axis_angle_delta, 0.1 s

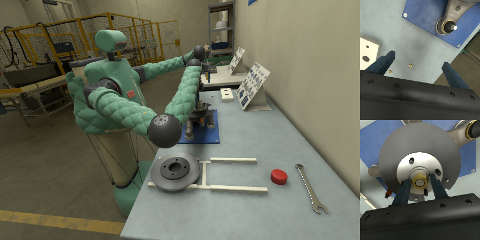R 587 -36 165, 0 0 -100, 10 100 0, 46. L 589 230 214, 0 0 -100, -96 -28 0, 110. Base. Camera 729 -973 535, -24 86 -45, 97 21 -12

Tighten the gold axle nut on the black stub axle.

right position: 0.0 0.0 0.0; rotation: 0.00 0.00 1.00 15.6
left position: 0.0 0.0 0.0; rotation: 1.00 -0.03 -0.03 0.1
base: 0.0 0.0 0.0
